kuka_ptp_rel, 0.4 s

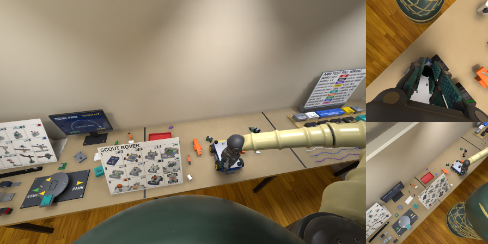R joints 85 70 56 129 62 62 125, 469 -331 863, 1 1 -100, 85 53 1, 20. Torso joints 823. Base. Camera 128 -15 1671, 66 -12 -74, -18 -98 0

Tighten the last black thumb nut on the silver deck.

PTP_REL {A1 -2.94, A2 0.42, A3 3.23, A4 -0.05, A5 -0.51, A6 1.03, A7 21.53}
GRIP(11.9)
SET_torso({t1 1.3})
